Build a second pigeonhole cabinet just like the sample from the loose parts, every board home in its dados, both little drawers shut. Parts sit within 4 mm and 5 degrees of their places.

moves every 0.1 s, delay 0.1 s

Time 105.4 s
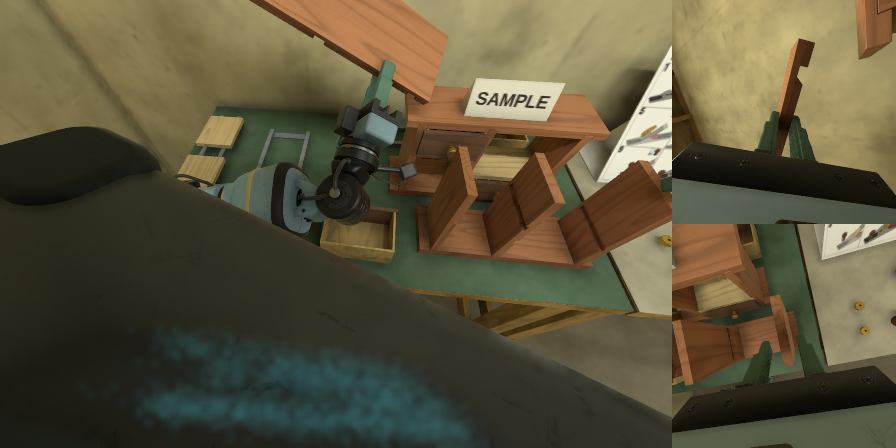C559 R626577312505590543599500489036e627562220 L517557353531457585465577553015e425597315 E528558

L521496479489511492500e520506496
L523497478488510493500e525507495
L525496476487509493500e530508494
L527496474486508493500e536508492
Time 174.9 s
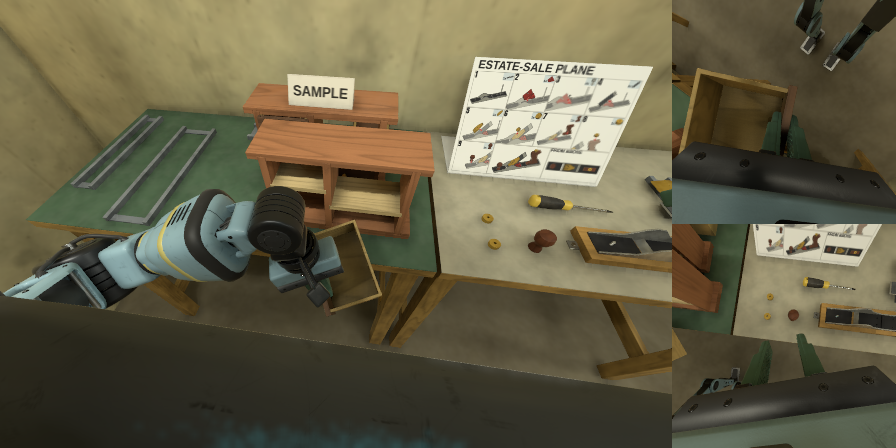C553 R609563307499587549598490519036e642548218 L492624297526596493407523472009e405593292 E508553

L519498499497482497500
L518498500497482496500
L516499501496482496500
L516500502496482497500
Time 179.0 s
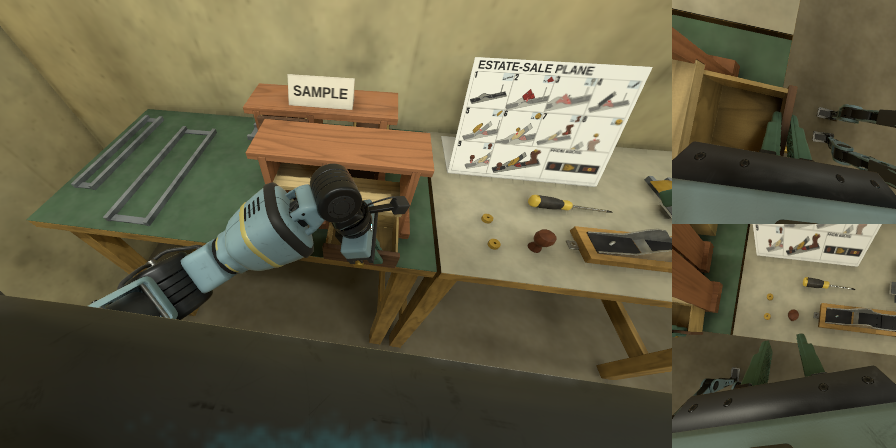C553 R609564307500587549598490519036e642548218 L520626318542591499485506401009e430602291 E508553

hold
hold
L500498506497500501500
L501497511495500501500
L502497515
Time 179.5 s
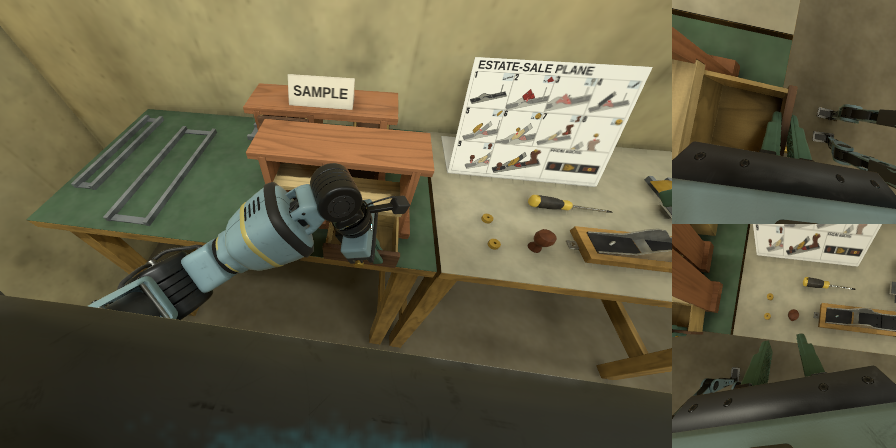C553 R609564307499587549598490519036e642548218 L520626319542591498485505401009e431602291 E508553

L503499517498500500500
L503499515
L502500511499500500500
L501500507
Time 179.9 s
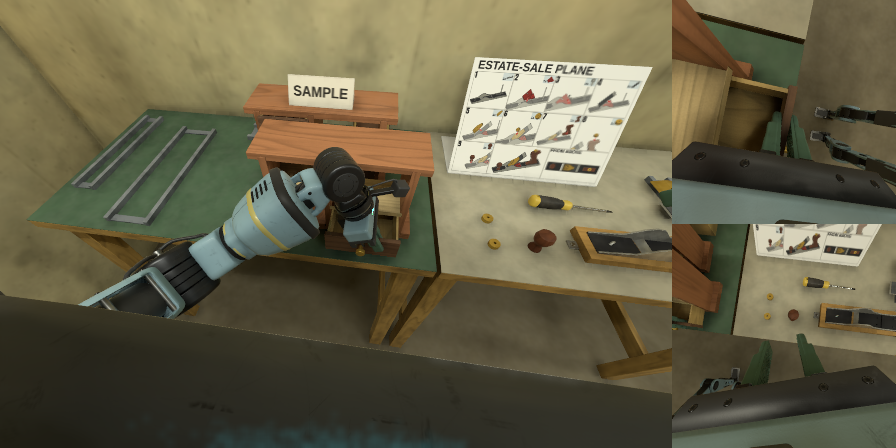C553 R609564307500587549598490519036e642548218 L521625326541591495485501401009e434599294 E508553

hold
hold
hold
L500501500500500500523
hold
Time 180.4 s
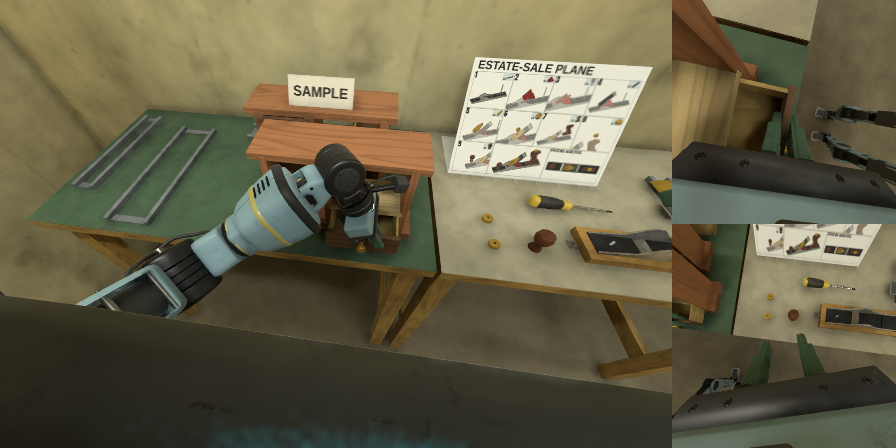C553 R609564307499587549598490519036e642548218 L521625327541591495486501401009e435598295 E508553

hold
hold
L500493500
L500482500
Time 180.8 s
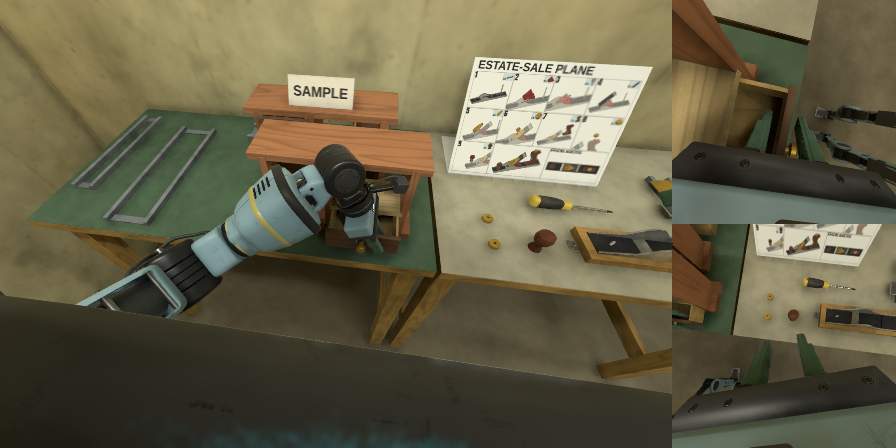C553 R609564307499587549598490519036e642548218 L521625327541591495486501401032e435598294 E508553

L499475499502499501497
L497477496506499504507
L494483494511498506494
L493493492514497508500
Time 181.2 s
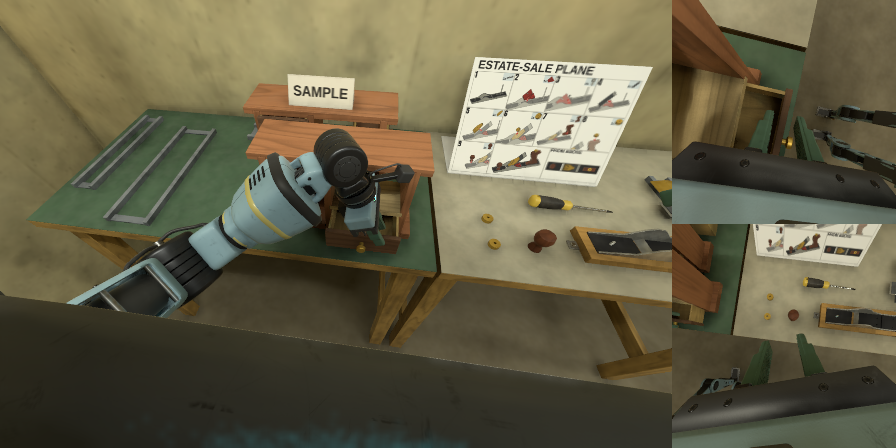C553 R609564307499587549598490519036e642548218 L520616327539592499487504401029e435595297 E508553

L492499491515497509491e495497503
L491501492515497509500e496496503
L491501492515496509494e498497502
L492500491516496509500
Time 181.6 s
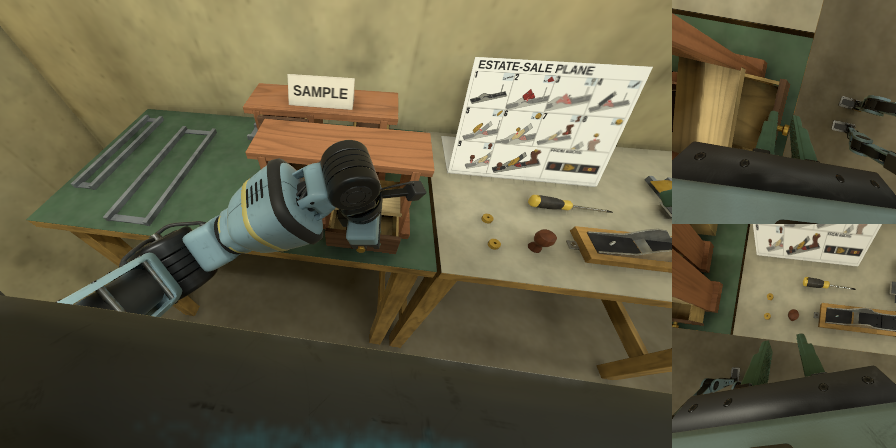C553 R609564307499587549598490519036e642548218 L517614323527594521489524404018e433594298 E508553

L492499491516497509496
L491499491515497509500
L491507492513497508493
L491520496510498506500
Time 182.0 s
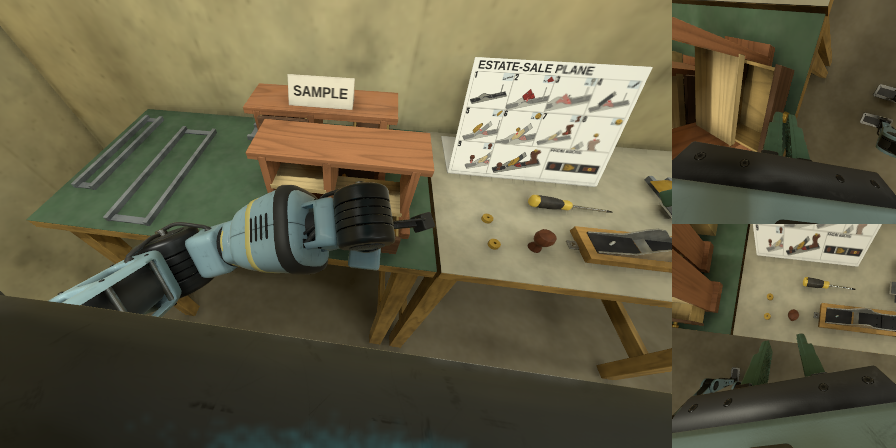C553 R609564307499587549598490519036e642548218 L513614319513589544489545411006e434593299 E508553

L492529501506499504500e494518487
L494531507e494525480
L498523515e498522481
L502509524e502509492
